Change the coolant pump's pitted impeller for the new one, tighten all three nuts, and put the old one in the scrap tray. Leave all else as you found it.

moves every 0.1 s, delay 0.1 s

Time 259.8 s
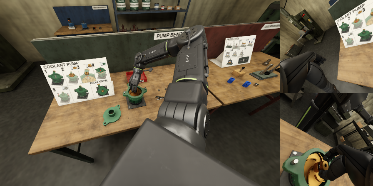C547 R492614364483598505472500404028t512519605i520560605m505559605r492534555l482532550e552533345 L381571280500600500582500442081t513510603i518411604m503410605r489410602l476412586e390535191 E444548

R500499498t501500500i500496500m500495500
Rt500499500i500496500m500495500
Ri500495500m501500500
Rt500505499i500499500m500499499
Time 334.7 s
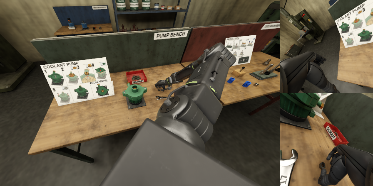C547 R543645393495600504423493564017t514518590i514558591m506536563r492534555l482532550e574544334 L381571280500600500582500442081t513510603i518411604m503410605r489410602l476412586e390535191 E444548

R500507499t500502499i500497499m500500499l500500499
R500510499t501502500i500499500m499500500l500501500
R500510498t500502500i500498500
Ri500501501
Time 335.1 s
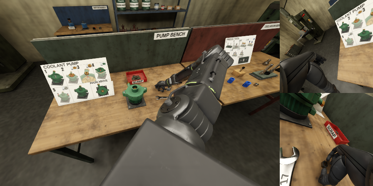C547 R543647393495600505424493564014t514520590i514557591m505536562r492534555l482533550e574546334 L381571280500600500582500442081t513510603i518411604m503410605r489410602l476412586e390535191 E444548

Rt500501500
Rt501501501i500499500l501500500
Rt501504501i500495500
hold
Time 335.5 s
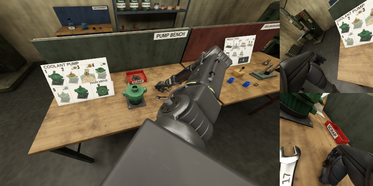C547 R543648393495600505424493564011t514522589i514556592m505536562r492534555l482533550e574547335 L381571280500600500582500442081t513510603i518411604m503410605r489410602l476412586e390535192 E444548

R500499500t501504501i501495500
R500497500i501495500
R501492500i501495500
R501486499t500499500i500498499
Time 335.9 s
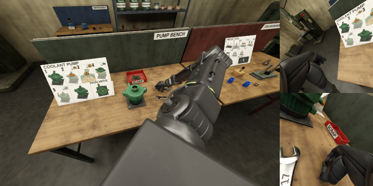C547 R543648393495600505424493564006t514525590i515552592m505536562r492534555l482533550e574547335 L381571280500600500582500442081t513510603i518411604m503410605r489410602l476412586e390535191 E444548

R501485499t500503498i500496497m501500498r500500498l500500498
R501487498t501506497i501494496m501500497e506495495
Ri501495497r500500498l500500498e504497496
Rt501508497i501493497m500500497r500500498l500500498
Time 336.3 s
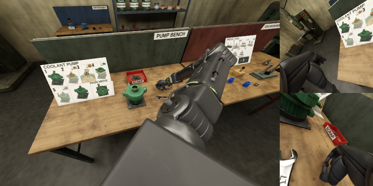C547 R543644393495600505424493564006t514525590i515551591m506536560r492534553l482533548e575544333 L381571280500600500582500442081t513510603i518411604m503410605r489410602l476412586e390535191 E444548

Rm500500497r500500498
Rr500500498l501500498
Rm500500497r500500498
Rr500500498l500500498
R500496498
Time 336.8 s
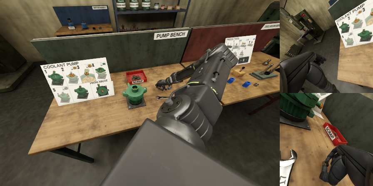C547 R543644393495600505424493564006t515525590i515551592m506536557r492534551l483533546e576544332 L381572280500600500582500442081t513510603i518411604m503410605r489410602l476412586e390535191 E444548

R498489497500497500500m500501498r500500498l500500498
R496477496500492500500
R493461495500485500500
R490448493500480500500m500501499r500501499l500501499
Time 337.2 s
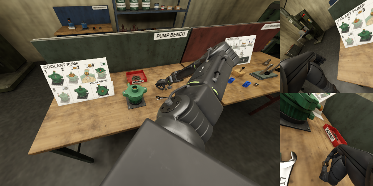C547 R543640392495600505422493562006t515525590i515551592m506537554r492534549l482533544e576542332 L381572280500600500582500442081t513510603i518411604m503410605r489410602l476412586e390535191 E444548

R489438492499477500500
R485435490499474500500
R478437487499472500500
R468446484499470500500r499501499l500501499
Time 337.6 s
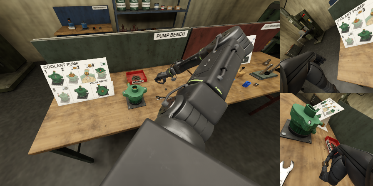C547 R539622390494600504409493540006t515525590i515551592m506538553r492535548l482534543e575529329 L381572280500600500582500442081t513510603i518411604m503410605r489410602l476412586e390535191 E444548

R455462479499469500500
R445477475500470500500
R439490471500472501500
R437497469500473501500
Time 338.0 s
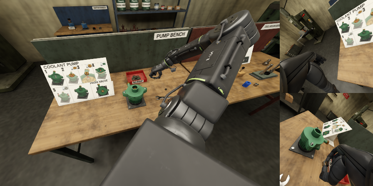C547 R525607384494600501400494507006t515525590i515551592m506538553r491536547l482535542e571521329 L381572280500600500582500442081t513510603i518411604m503410605r489410602l476412586e390535191 E444548

R437500467499473501500
R438500467499473501500
R438499467500473501500e482521520
R438499468500474501500
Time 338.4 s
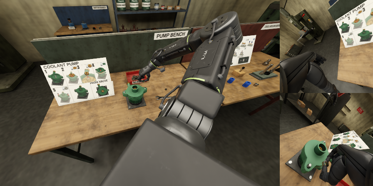C547 R504607374494600498403494475006t515525590i515551592m506538553r491536547l482535542e565523335 L381572280500600500582500442081t513510603i518411604m503410605r489410602l476412586e390535191 E444548

R439498469500474501500
R443500472500475501500
R450505476500476501500
R460511479500478501500
